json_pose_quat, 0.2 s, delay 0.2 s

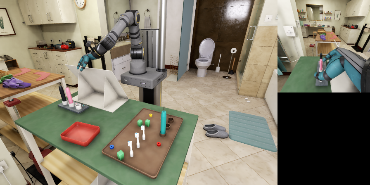R 541 -80 296, 63 -24 -74, -36 -93 0, 27, tips 13 12 104, 12 67 105, 5 37 62. Base. Camera 1039 601 507, -77 -47 -43, -51 86 -4
{"arm": {"position": [0.541, -0.080, 0.296], "rotation": [0.067, 0.916, -0.169, 0.357], "gripper": 0.027, "thumb": [0.013, 0.012, 0.104], "index": [0.012, 0.067, 0.105], "middle": [0.005, 0.037, 0.062]}, "base": [0.000, 0.000, 0.000]}

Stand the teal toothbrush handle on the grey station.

{"arm": {"position": [0.520, 0.037, 0.278], "rotation": [0.024, 0.926, -0.059, 0.371], "thumb": [0.012, 0.011, 0.104]}}
